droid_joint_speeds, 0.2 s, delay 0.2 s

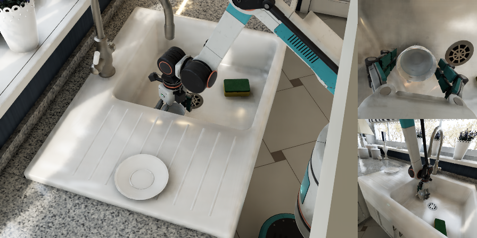R joints 15 61 158 0 90 15, 619 -157 730, 0 0 -100, -50 -87 0, 107. Torso joints 130. Camera 240 846 1948, 22 -62 -76, -95 -33 -1

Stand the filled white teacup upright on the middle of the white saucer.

[0.00, 0.00, -0.01, 0.00, 0.01, 0.00, 0.36, 0.000]
